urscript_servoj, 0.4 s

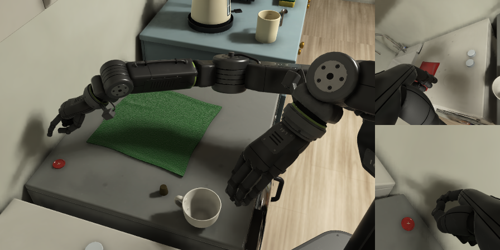R joints 79 49 -60 49 54 -54 24, 708 -507 941, 22 -4 -97, 90 -38 22, 0, tips 28 65 80, 24 92 102, 4 34 54, -8 31 49, -18 32 46. L joints 147 5 -114 93 -70 68 -101, 470 -65 1119, 0 0 -100, -100 0 0, 81, tips 13 10 103, 18 -89 104, 3 -90 105, -11 -90 102, -24 -88 86. Torso joints 615. Camera 733 207 1586, -32 -65 -69, -89 45 0
servoj([1.3779, 0.8513, -1.0417, 0.8495, 0.9448, -0.9357, 0.4102]) # right
rq_move(255) # right
set_thumb([0.028, 0.065, 0.080]) # right
set_index([0.024, 0.092, 0.102]) # right
set_middle([0.004, 0.034, 0.054]) # right
set_ring([-0.008, 0.031, 0.049]) # right
set_little([-0.018, 0.032, 0.046]) # right
servoj([2.5684, 0.0952, -1.9916, 1.6181, -1.2144, 1.1927, -1.7615]) # left
rq_move(0) # left
set_thumb([0.013, 0.010, 0.103]) # left
set_index([0.018, -0.089, 0.104]) # left
set_middle([0.003, -0.090, 0.105]) # left
set_ring([-0.011, -0.090, 0.102]) # left
set_little([-0.024, -0.088, 0.086]) # left
set_torso([0.615])

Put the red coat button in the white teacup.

servoj([1.4036, 0.7977, -1.0643, 0.8080, 0.8827, -0.9278, 0.4224]) # right
set_thumb([0.027, 0.066, 0.080]) # right
set_index([0.024, 0.093, 0.102]) # right
set_middle([0.004, 0.034, 0.053]) # right
set_ring([-0.008, 0.032, 0.050]) # right
servoj([2.5677, 0.0949, -1.9915, 1.6171, -1.2140, 1.1928, -1.7621]) # left
